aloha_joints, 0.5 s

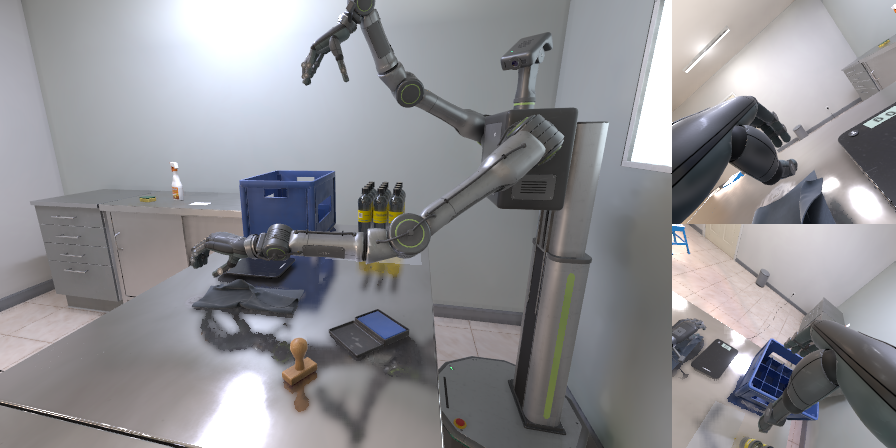R joints 117 -3 40 10 -114 35, 696 140 612, 0 0 -100, 100 0 0, 114, tips 18 -13 147, 25 124 148, 5 125 149, -15 125 145, -33 123 122. L joints 45 31 44 60 -19 -34, 952 496 70, 64 -1 -77, -77 1 -64, 30, tips 18 -32 148, 25 -80 149, 5 -80 149, -15 -80 144, -32 -82 129. Torso joints 786. Camera 386 1270 426, 23 -94 -25, -97 -24 -1
[0.780, 0.546, 0.772, 1.048, -0.325, -0.600, 0.27, 0.018, -0.032, 0.148, 0.025, -0.080, 0.149, 0.005, -0.080, 0.149, -0.015, -0.080, 0.144, -0.032, -0.082, 0.129, 2.043, -0.053, 0.698, 0.171, -1.996, 0.606, 1.00, 0.018, -0.013, 0.147, 0.025, 0.124, 0.148, 0.005, 0.125, 0.149, -0.015, 0.125, 0.145, -0.033, 0.123, 0.122, 0.786]

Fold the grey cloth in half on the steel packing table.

[0.764, 0.550, 0.817, 0.976, -0.354, -0.519, 0.27, 0.018, -0.031, 0.148, 0.025, -0.080, 0.149, 0.005, -0.081, 0.149, -0.015, -0.080, 0.145, -0.032, -0.083, 0.129, 2.043, -0.053, 0.698, 0.171, -1.995, 0.606, 1.00, 0.018, -0.013, 0.147, 0.025, 0.124, 0.148, 0.005, 0.125, 0.149, -0.015, 0.125, 0.145, -0.033, 0.123, 0.122, 0.786]
